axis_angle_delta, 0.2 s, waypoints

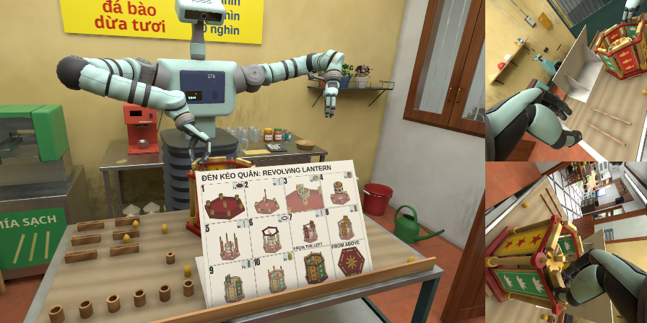R 418 -113 216, 40 -24 -88, 51 86 0, 7, tips 13 26 104, 17 46 106, 4 45 105. L 409 367 347, 0 0 -100, -87 50 0, 29, tips 12 -19 104, 17 -60 106, 3 -60 105. Base. Camera 1237 -321 510, -87 38 -33, 39 92 3

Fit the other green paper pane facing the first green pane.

right position: 0.0 0.0 -0.3; gripper: 0.0; thumb: 0.0 1.1 -0.3; index: 0.0 -0.6 -0.2; middle: 0.0 -0.5 -0.2
left position: 0.1 0.0 -0.4; rotation: 0.44 0.87 -0.23 0.1; gripper: 2.9; thumb: 0.0 0.0 0.0; index: 0.0 0.0 0.0; middle: 0.0 0.1 0.0
base: 0.0 0.0 0.0
